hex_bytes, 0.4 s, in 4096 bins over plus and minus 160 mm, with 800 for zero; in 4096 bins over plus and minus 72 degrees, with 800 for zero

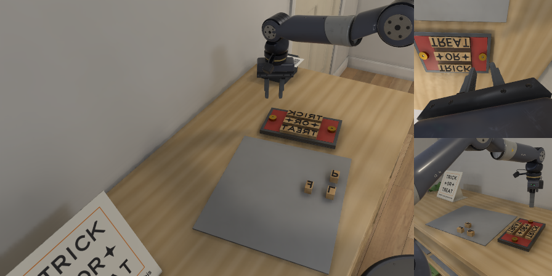R 171 631 981, 0 100 0, -99 0 11, 33. Camera 1553, -5 63 77, 100 7 0

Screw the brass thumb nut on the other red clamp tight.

done
